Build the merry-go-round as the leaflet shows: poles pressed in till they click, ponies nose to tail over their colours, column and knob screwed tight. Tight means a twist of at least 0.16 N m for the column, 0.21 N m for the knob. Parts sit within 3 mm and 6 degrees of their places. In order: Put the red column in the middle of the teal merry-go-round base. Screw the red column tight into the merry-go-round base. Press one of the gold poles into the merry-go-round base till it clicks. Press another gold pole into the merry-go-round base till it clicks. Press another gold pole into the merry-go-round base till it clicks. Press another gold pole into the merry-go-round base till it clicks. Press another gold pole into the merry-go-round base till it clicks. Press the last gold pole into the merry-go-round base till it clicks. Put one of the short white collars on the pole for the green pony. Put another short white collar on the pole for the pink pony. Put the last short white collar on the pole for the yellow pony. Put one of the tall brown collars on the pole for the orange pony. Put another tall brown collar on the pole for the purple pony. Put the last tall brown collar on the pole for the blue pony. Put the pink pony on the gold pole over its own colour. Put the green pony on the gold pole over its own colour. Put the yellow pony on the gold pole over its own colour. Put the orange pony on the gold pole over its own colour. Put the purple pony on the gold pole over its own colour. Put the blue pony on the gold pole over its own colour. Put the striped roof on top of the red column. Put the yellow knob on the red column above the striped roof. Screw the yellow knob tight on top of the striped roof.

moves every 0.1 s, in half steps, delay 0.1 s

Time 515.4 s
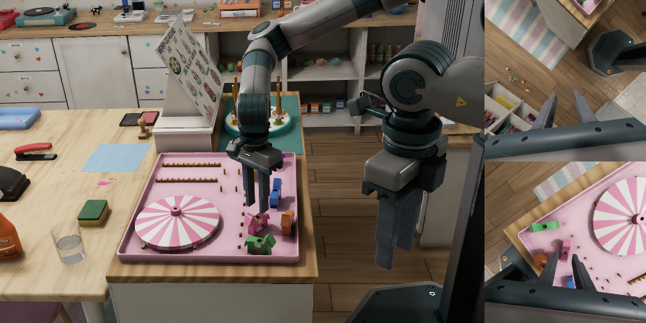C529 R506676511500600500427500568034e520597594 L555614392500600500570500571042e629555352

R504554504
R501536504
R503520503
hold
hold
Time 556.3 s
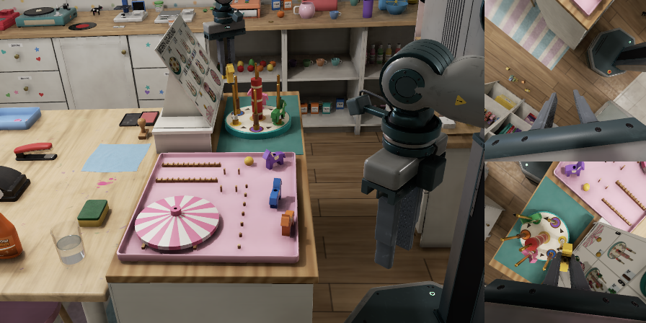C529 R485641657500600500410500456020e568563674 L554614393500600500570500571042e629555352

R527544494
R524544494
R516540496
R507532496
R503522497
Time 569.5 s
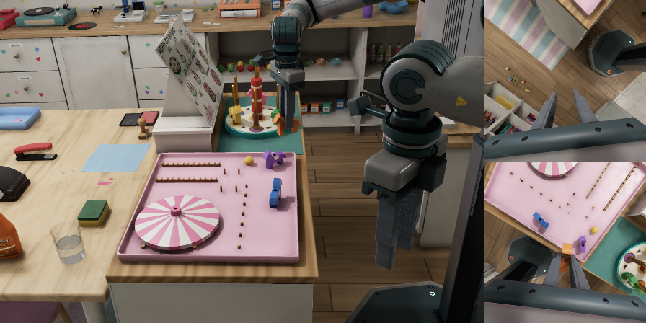C529 R529650577500600500468500595020e554589658 L555614392500600500570500571042e629554352

R514474646500558500500
R512470645501558501500
R510468642503560500500
R508468640503560500500
R508472643500560500500
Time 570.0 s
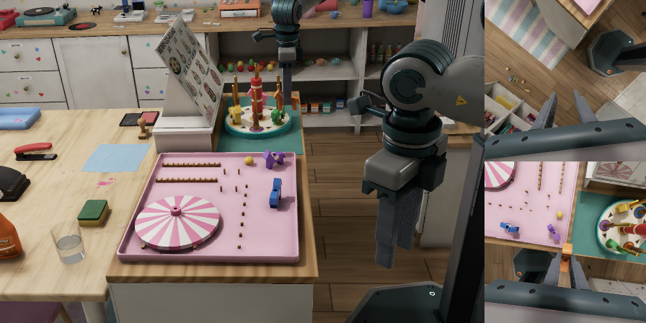C529 R531645605500600500509500600020e577571677 L555614392500600500570500571042e629554352

R510476645500560500500
R512482645500560500500
R511490646501560501500
R510498647501558501500
R508502649501560501500e566436506
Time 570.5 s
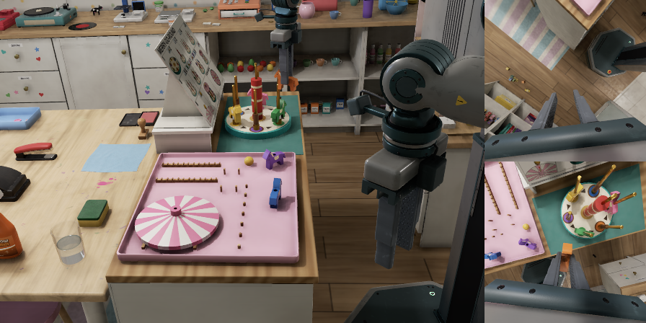C529 R533641634501600500550500587020e598550684 L555614392500600500570500571042e629555352

R510502647501560501500
R511500646501560501500
R511496640501556501500
R512496621503548500500
R510496595503538500500
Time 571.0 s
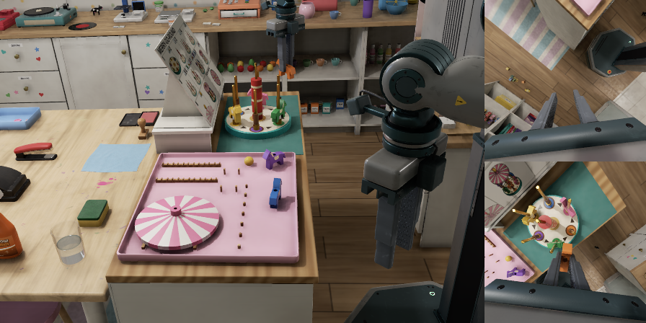C529 R534642661500600499578500562020e609538685 L554614393500600500570500571042e629555352

R508498558501524499500
hold
R504498510500506500500
R503498503
hold
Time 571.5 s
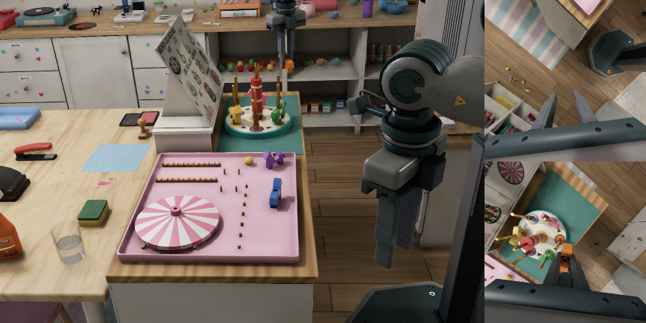C529 R536641676501600500590499544020e611536685 L554614393500600500570500571042e629555352

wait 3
R503498497
hold
R503498497
hold
hold
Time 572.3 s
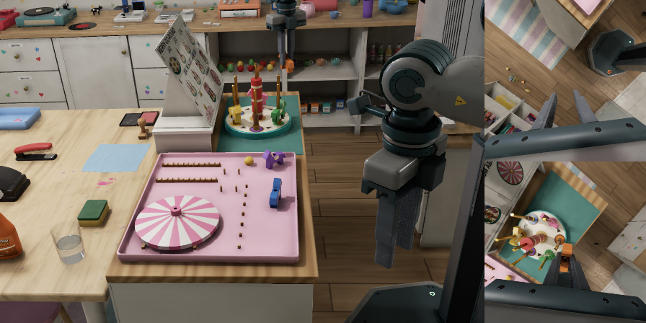C529 R536641676500600500590500543020e611536685 L555614393500600500570500571042e629555352

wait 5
R490510498
R477520496
R466530496
R462534495501498501500
R470532495
R483526497
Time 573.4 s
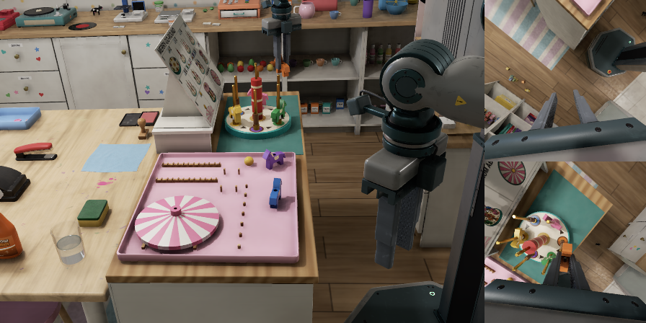C529 R532645676501600500590500544020e607541685 L555614393500600500570500571042e629555352

R492522500
R497520500
hold
hold
hold
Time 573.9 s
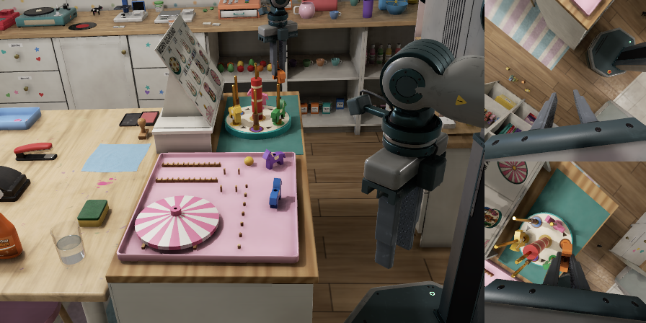C529 R528651675500600500590500544020e604544685 L555614393500600500570500571042e629555352

hold
hold
R501520499
R500544500
R500568500
R499580501
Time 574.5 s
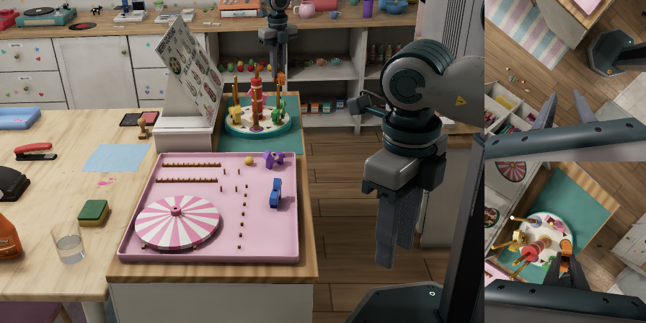C529 R528654675500600500590500544020e603546685 L555614392500600500570500571042e629555352

R500576500
R501564501
R500550500
R500538500
R500524500
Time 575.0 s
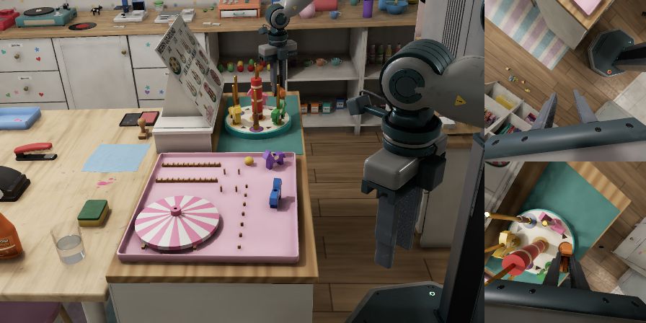C529 R528668675500600500590500544020e598553685 L554614393500600500570500571042e629555352

hold
hold
hold
hold
R499500499499500501516
